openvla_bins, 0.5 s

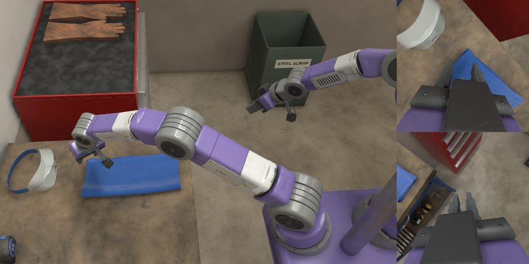R 189 -86 1282, -48 27 83, 62 -57 54, 18. L -359 75 1189, -29 37 88, 78 -45 44, 44. Camera 1974, 5 -65 -76

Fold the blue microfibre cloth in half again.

199 101 145 124 165 167 50 131 137 127 125 173 177 120
